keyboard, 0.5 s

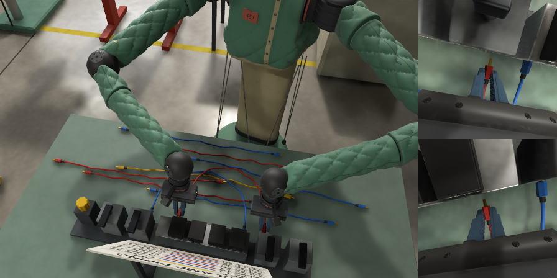R -99 1074 512, -5 97 -25, -98 1 20, 12. L 186 1075 456, -5 97 -25, -98 1 21, 12. Base. Camera 1991, 0 79 61, 100 0 0

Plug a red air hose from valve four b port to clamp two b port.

R> a2 r1 s7 x12 L> a3 r1 s7 x12
